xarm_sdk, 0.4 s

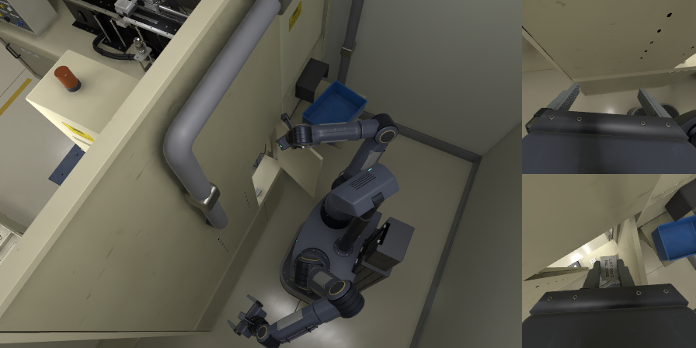R 381 -227 532, 45 -20 -87, -44 -90 -1, 29. L 239 453 368, 68 -13 -72, -19 -98 -1, 110. Camera 37 432 1919, 24 -32 -92, -88 -46 -7
right.set_servo_cartesian([381.2, -227.2, 532.1, -179.2, -29.5, -26.2])
right.set_gripper_position(227)
left.set_servo_cartesian([239.0, 452.7, 368.4, -179.0, -43.8, -11.9])
left.set_gripper_position(850)

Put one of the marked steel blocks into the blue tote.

right.set_servo_cartesian([388.4, -322.4, 564.5, -179.5, -28.4, -29.5])
right.set_gripper_position(0)
left.set_servo_cartesian([239.0, 452.9, 368.5, -178.9, -43.8, -11.9])
